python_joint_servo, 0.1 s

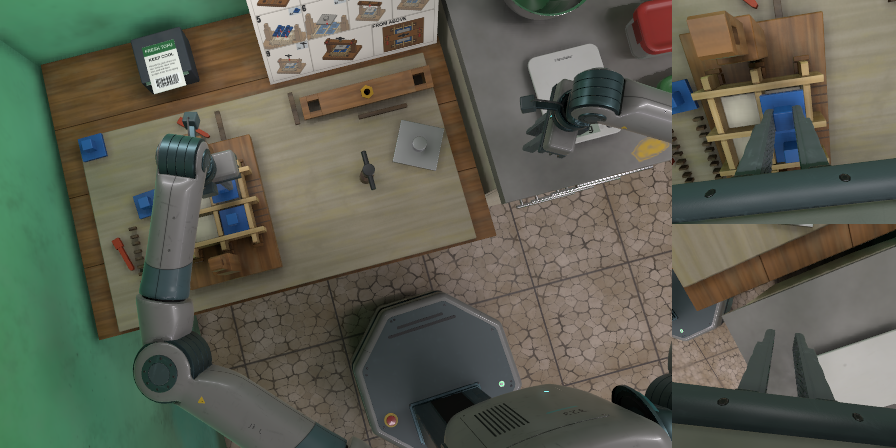R joints 86 44 -76 105 -90 101 3, 594 -241 165, 0 0 -100, 84 -53 0, 24. L joints 84 47 -77 74 84 -97 23, 704 411 131, -1 -1 -100, -5 -100 1, 23. Torso joints 723. Base. Camera 452 236 1199, 9 -3 -100, -30 -95 0
right.servo_j([1.495, 0.771, -1.331, 1.839, -1.574, 1.761, 0.055])
right.gripper.move(0.024)
left.servo_j([1.469, 0.819, -1.341, 1.289, 1.468, -1.697, 0.404])
left.gripper.move(0.023)
torso.move(0.723)
base.move(0.000, 0.000, 0.000)

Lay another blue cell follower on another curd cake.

left.servo_j([1.454, 0.816, -1.345, 1.287, 1.455, -1.682, 0.398])
left.gripper.move(0.000)
